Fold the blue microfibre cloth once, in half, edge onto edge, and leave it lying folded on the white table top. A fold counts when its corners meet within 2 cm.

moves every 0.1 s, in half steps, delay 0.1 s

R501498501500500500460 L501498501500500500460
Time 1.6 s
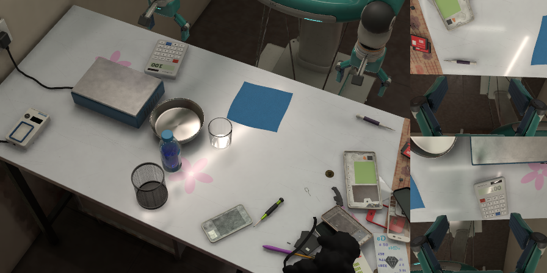C554 R462782542500600500411500545096e482697606 L586785492500600500411500545096e618692547

R501496501500500500460 L499498501500500500460
R503496500500498500460 L497498500500502500460
R504496496500494500460 L494496500500506500500
R509496492500490500461 L490496501500510500460
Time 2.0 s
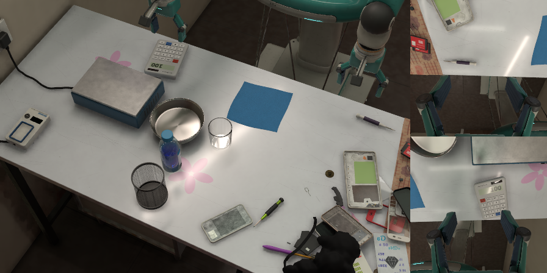C554 R462783542500600500410500544065e482697606 L586785492500600500411500546081e618692547

R513496488500486500500 L484496501500512500461
R517498486500482500500 L480496499500516500500
R522498482500476500500 L476498501500520500500
R526498478500472500500 L472500502500522500500
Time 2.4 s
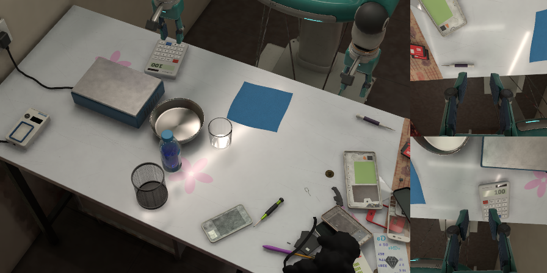C554 R465783539500600500406500533034e483697604 L582785492500600500416500555033e616693546

R529500475500470500500 L467502500500526500500
R533502474500466500500 L463502499499530501500
R535506473500462500500 L459502497499534501500
R538508470499460499500 L458502499500536500500
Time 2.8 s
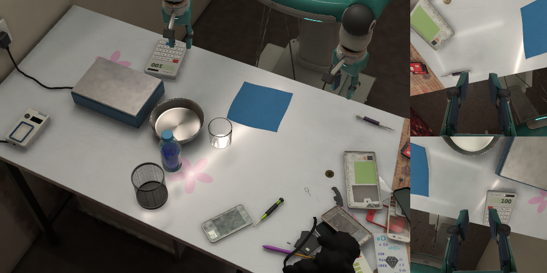C554 R472784534500600501401500510034e486699599 L575786492500600500429500571034e612694545

R536508469497460500500 L458504499500536500500
R538510467499460501500 L458508502500534500500
R538510467500460500500 L458510502500534500500
R539514466500460500500 L458512502500536500500
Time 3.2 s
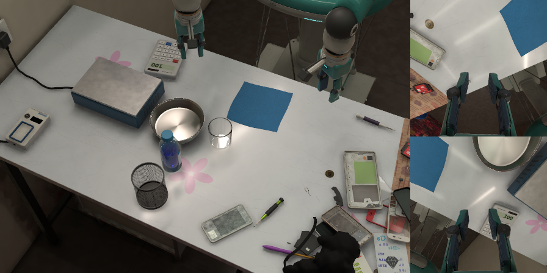C554 R480786527500600500402500480034e490702594 L565788492500600500450500587034e606697543

R538518467500460500500 L456514500499536501500
R538518467500460500500 L456516500499534501500
R538518467499460499500 L458518502500534500500
R538520467499460499500 L456520500500536500500
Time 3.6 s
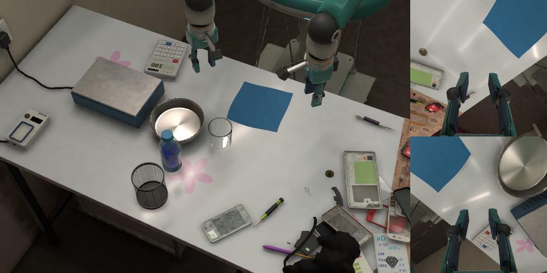C554 R487791519500600501412500452034e494707587 L556792492500600500474500597034e599701541

R539522469499460501500 L456522500500536500500
R539524469499460501500 L458522499499534501500
R538524470500460500500 L459522500500534503500
R536526471500462500500 L458522502500534500500
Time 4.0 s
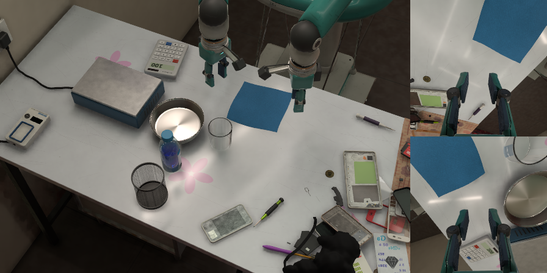C554 R496796512500600500430500428034e499713581 L547798491500600500500500600034e592707539

R533528471499466499500 L460522502500532500500
R532526473499468499500 L463522502499528501500
R526522475499472501500 L470518501499524501500
R523518478499476501500 L475516499500520500500
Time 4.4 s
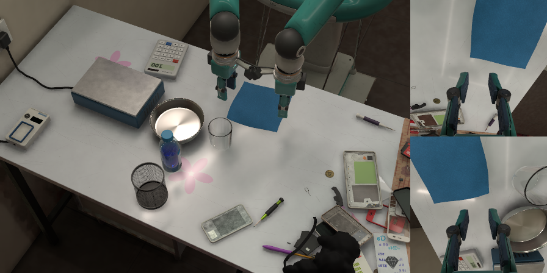C554 R502803506500600500450501413034e504721575 L538803491500600500522500597034e585713537

R517514484500482500500 L480512499500516500500
R513510488500486500500 L483508499499514501500
R509506492499490499500 L487502501499510501500
R506502495499492499500 L493502501500506500500
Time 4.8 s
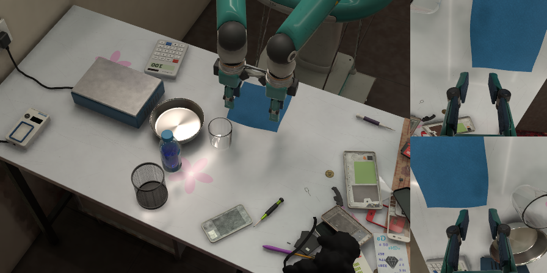C554 R506806502500600501462500407034e508728572 L534806491500600500534500594034e581717537

R503500497 L496500501
hold
hold
hold
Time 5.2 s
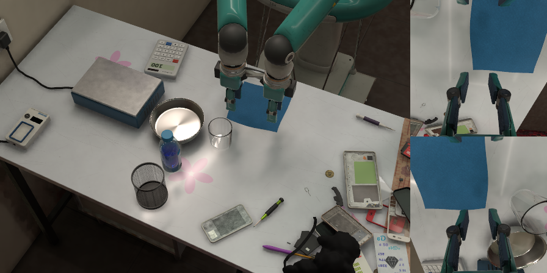C554 R506807502501600500464500407034e508730571 L533807491500600500535500594034e580719537

hold
hold
R500494503 L501494501
R500492503 L503492503
hold
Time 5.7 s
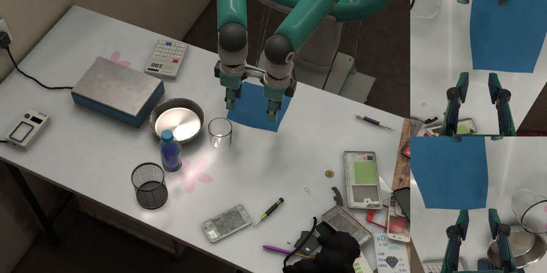C554 R506807502501600500464500407034e508729571 L533807491500600500535500594034e580718537

hold
hold
R501500501500500500496 L500500500500500500496
R500502503 L500504503
R500510503 L501510504
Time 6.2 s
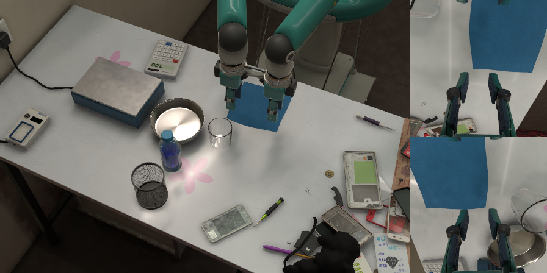C554 R506807502501600500464500407034e508729571 L533807491500600500535500594034e580718537

R500518506 L501518504
R500526506 L501524504
R497526503 L503526506
R499526501 L503528506
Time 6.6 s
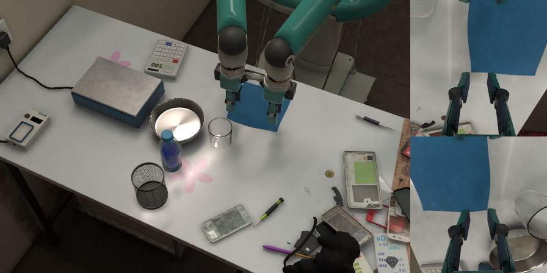C554 R506811502501600500464500407030e508730571 L534811492500600500535500594030e580720536

R500526503 L501528504
R500526503 L501526504
R499522501 L501522504
R499514501 L501516504
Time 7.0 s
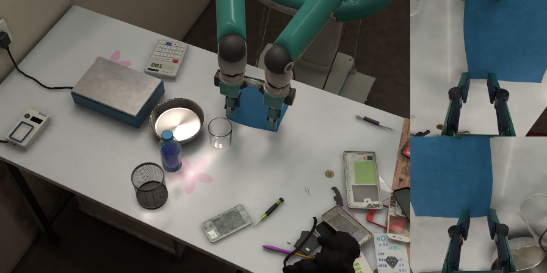C554 R506818503501600500464500407030e507734570 L534818492500600500535500594030e579723535

R501508501 L501508501
hold
hold
L500496503
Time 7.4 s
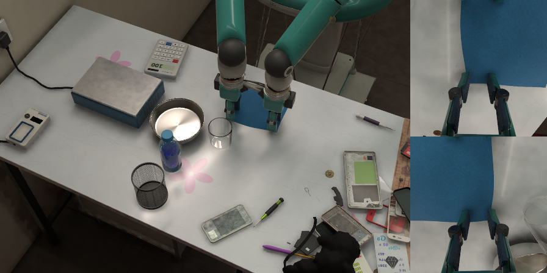C554 R506821503501600500464500407030e507736570 L534821493500600500535500594030e579725535

hold
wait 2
R500498503 L500498500
R500500503 L501500499
R500502503 L503502500
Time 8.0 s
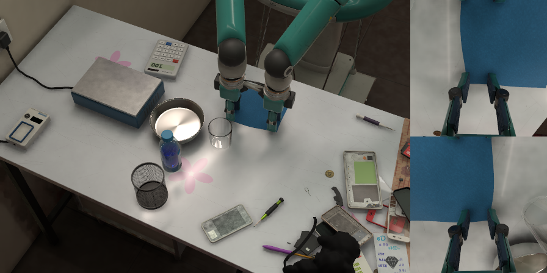C554 R506821503501600500464500407030e507736570 L534821493500600500535500594030e579725535

R503504503
L501500501
hold
hold
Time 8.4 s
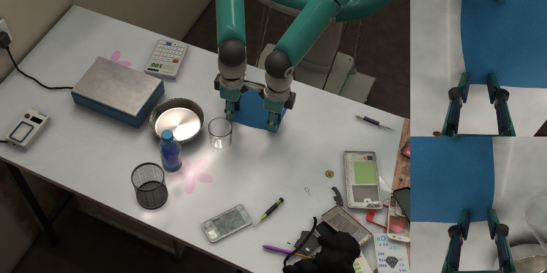C554 R506821503500600500464500407030e507736570 L534821493500600500535500594030e579725534

R501500501500500500492 L501500501500500500492
hold
hold
hold
hold
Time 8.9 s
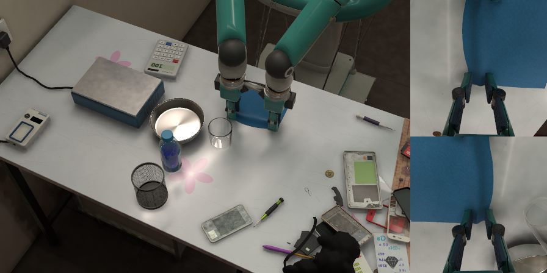C554 R506821503500600500464500407022e507736570 L534821493500600500535500594022e579725534

hold
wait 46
R500500503501500501493 L499500501500500500493
hold
R501500501500500500500
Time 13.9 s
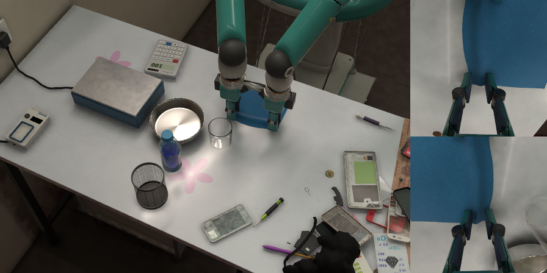C554 R506821503500600500464500407022e507736570 L534821493500600500535500594022e579725534

R500500500500500500504 L501500501
hold
hold
hold
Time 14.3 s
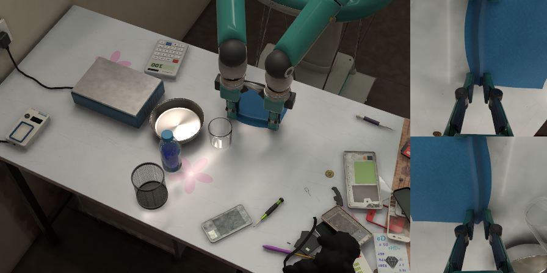C554 R506821503500600500464500407015e507736570 L534821493500600500535500594015e579725534

hold
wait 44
R500500503500500500492 L501500501500500500492
R500500503500500500492 L501500501500500500492
R501500501500500500492 L501500501500500500492
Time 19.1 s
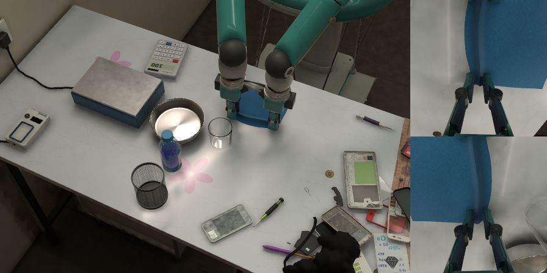C554 R506821503500600500464500407016e507736570 L534821493500600500535500594014e579725534

R501500501500500500493
R500498500 L499498501500500500495
R500498500500500500495
hold
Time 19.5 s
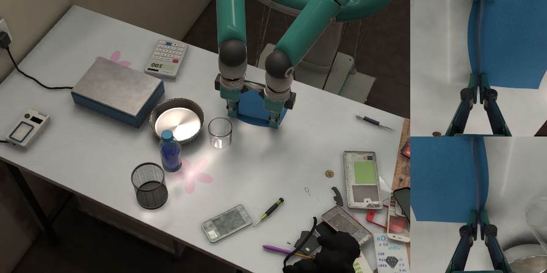C554 R506821503500600500464500407002e507736570 L534822493500600500535500594002e579725534

L501498501
hold
R500498503
hold
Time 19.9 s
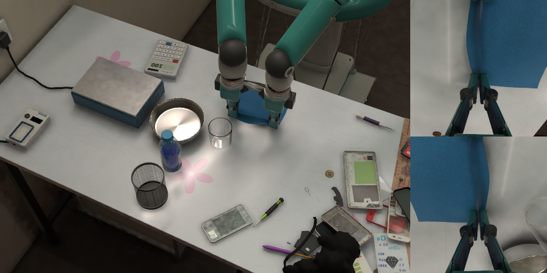C554 R506821503500600500464500407003e507736570 L534821493500600500535500594002e579725534

hold
hold
hold
hold
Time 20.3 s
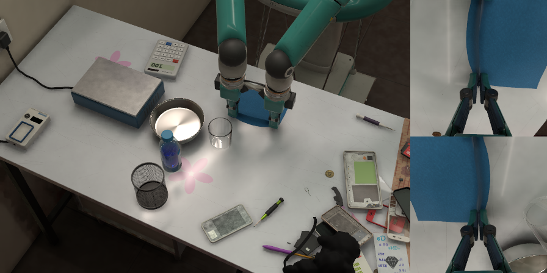C554 R506821503500600500464500407003e507735570 L534821493500600500535500594002e579725534

hold
hold
R501502501
R500500500
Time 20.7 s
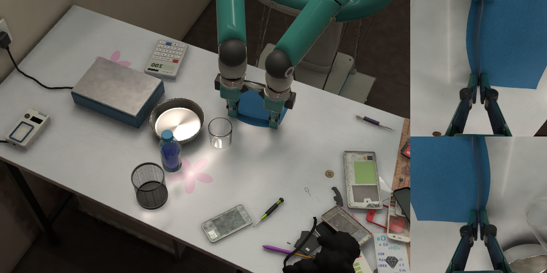C554 R506821503500600500464500407002e507735570 L534821493500600500535500594003e579725534

hold
hold
hold
hold
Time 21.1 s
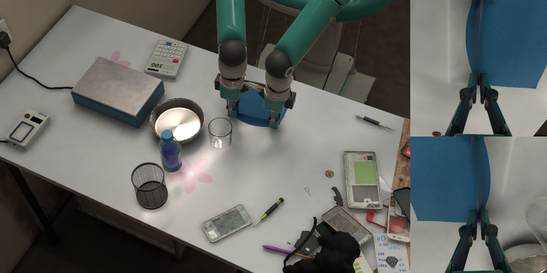C554 R506821503500600500464500407003e507736570 L534821493500600500535500594003e579725534

hold
hold
hold
hold
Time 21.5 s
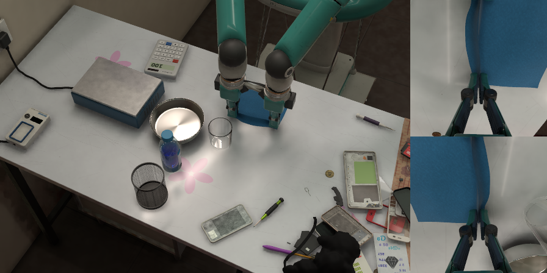C554 R506821503500600500464500407002e507736570 L534821493500600500535500594003e579725534

hold
hold
hold
hold
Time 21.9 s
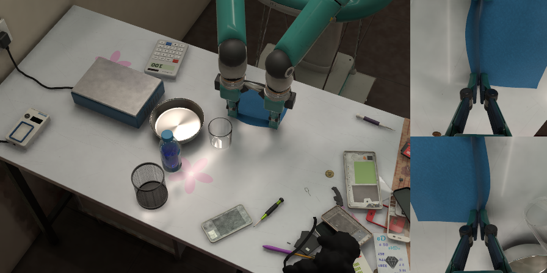C554 R506822503500600500464500407002e507736570 L534821493500600500535500594002e579725534

hold
hold
hold
hold
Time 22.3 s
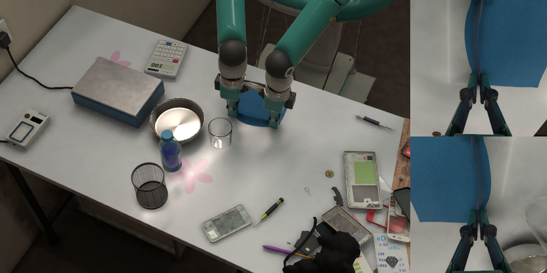C554 R506821503500600500464500407002e507736570 L534821493500600500535500594002e579725534

hold
hold
hold
hold
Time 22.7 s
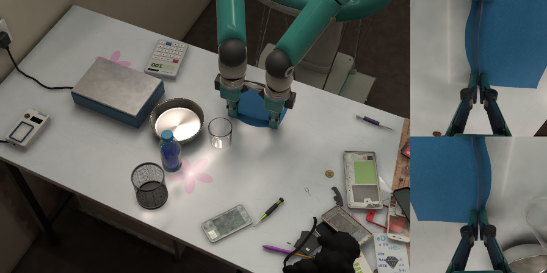C554 R506821503500600500464500407002e507736570 L534821493500600500535500594002e579725534

hold
hold
hold
hold
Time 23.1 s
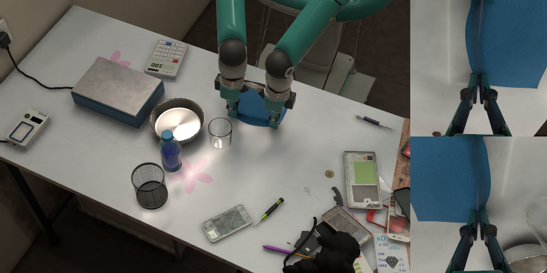C554 R506821503500600500464500407002e507736570 L534821493500600500535500594003e579725534

hold
hold
hold
hold
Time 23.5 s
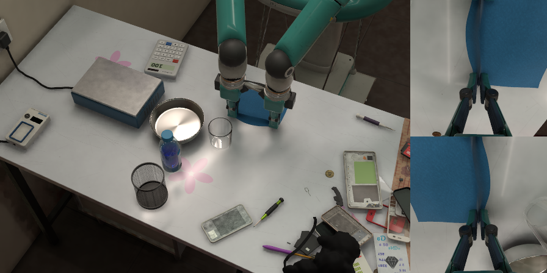C554 R506821503500600500464500407003e507736570 L534821493500600500535500594003e579725534

hold
hold
hold
hold
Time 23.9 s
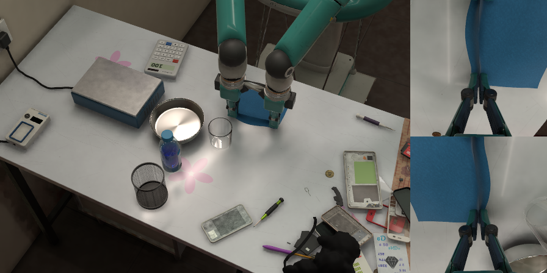C554 R506821504500600500464501407003e507736570 L534821493500600500535500594003e579725534

R497500494
hold
hold
hold
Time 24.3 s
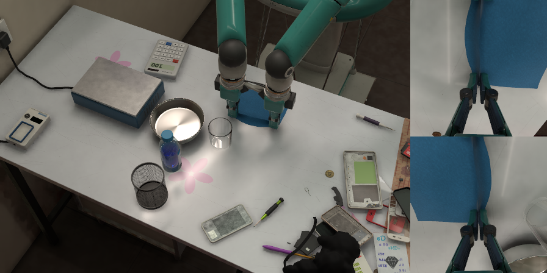C554 R506821503500600500464500407003e507736570 L534821493500600500535500594002e579725534

hold
hold
hold
hold
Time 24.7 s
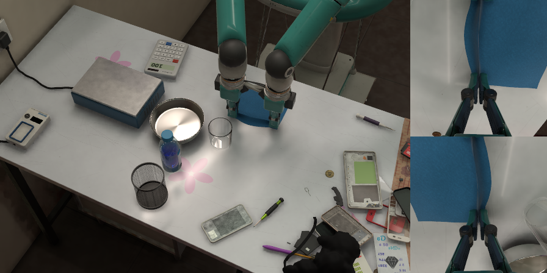C554 R506821503500600500464500407002e507736570 L534821493500600500535500594002e579725534

hold
hold
hold
hold
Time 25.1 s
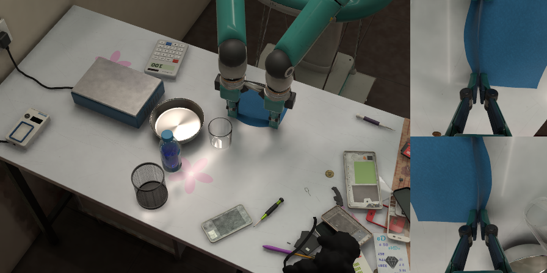C554 R506821503500600500464500407003e507736570 L534821493500600500535500594002e579725534

L500496500
R500492500497500500500 L500492500499500501500
R500488503494500503500 L500486503494500503500
R500482503493500504500 L501482504491500503500
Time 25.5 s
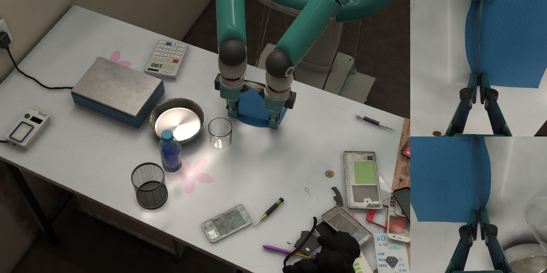C554 R506821503500600499464499407002e507735570 L534821493499600499535501594003e579724535

R501480504490500504500 L503480506490500504500
R503478506487500504500 L503480506490500504500
R503480509487500504500 L503480509487500504500
R504480510489500505500 L505480511487500504500
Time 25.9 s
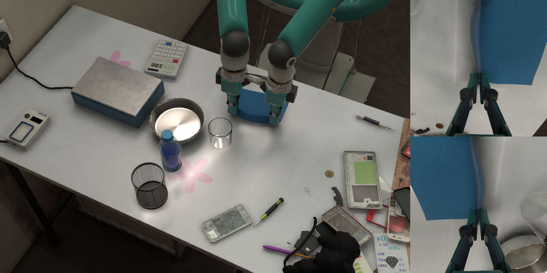C554 R506818504497600491464490407002e506727572 L534818494497600492535509593003e581719536

R505480514489500505500 L507480513486500505500
R507478516486500505500 L507480516486500505500
R507478519486500505500 L507482519489500505500
R506482521487500507500 L507484519489500505500
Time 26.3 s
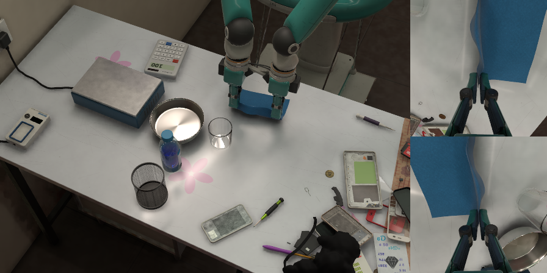C554 R507814507493598481465480408003e505718576 L535814497493598482535520592003e584711539

R506486521489500505500 L507488519486500505500
R508490520487500504500 L507488519486500505500
R511490520486500505500 L508490520486500505500
R512492522486500505500 L509492522487500504500
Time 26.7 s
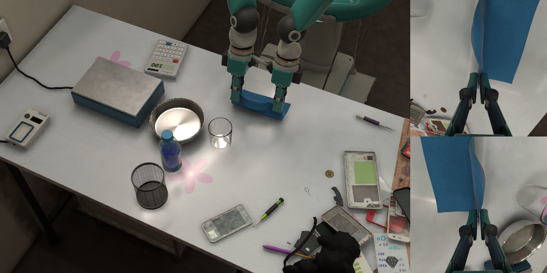C554 R508812511489595472466470411003e504710581 L537812500489595472534530589003e586705542

R512494522487500504500 L508494520489500505500
R508498520490500504500 L508496517490500504500
R505496517490500504500 L507496516490500504500
R505498514491500503500 L505498514491498503500
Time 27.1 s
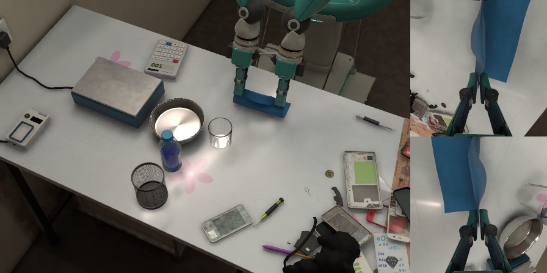C554 R511811515486592464467461414002e505706584 L539811504486592464533539586002e588702544

R504498510494500503500 L502500511494498503500
L501500507496500501500
hold
hold
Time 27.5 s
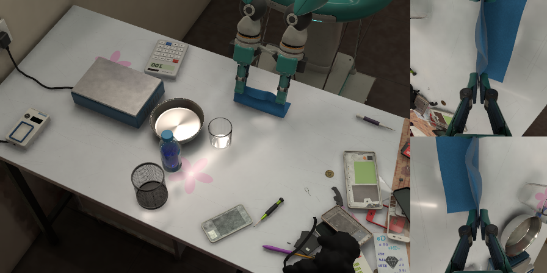C554 R511812517485591460468458415003e505704584 L539812506485590460532543585002e588701545

hold
R499500501497502500500 L500500497499500501500
R500502500496502501500 L502500496496502501500
R500506503493504504500 L502504496491504503500
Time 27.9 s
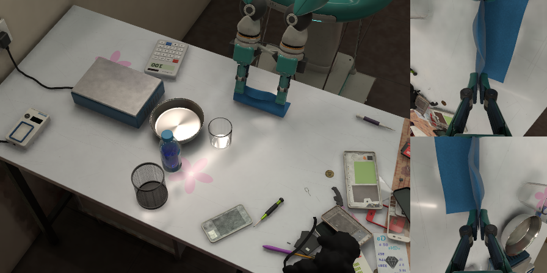C554 R511812517485590459467457416002e505704584 L539812506484590459532544584003e588701545

R501508501489506505500 L499506496489506505500
R501508501487506507500 L499506496489506505500
R501506501487506507500 L497504494487506507500
R501506501486506505500 L499504493487506507500
